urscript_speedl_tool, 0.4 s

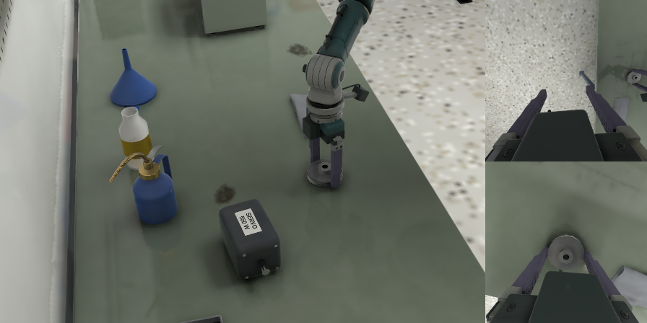R 101 879 1031, 0 100 0, -41 0 91, 71. L 471 603 1016, 0 100 0, -98 0 -18, 80. Camera 897, -5 63 77, 100 7 0

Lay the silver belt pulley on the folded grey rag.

speedl(in_tool([-0.001, 0.003, -0.035, 0.00, 0.00, 0.00]), a=5) # right
rq_move(62) # right
speedl(in_tool([0.000, 0.000, 0.000, 0.00, 0.00, 0.00]), a=5) # left
rq_move(0) # left
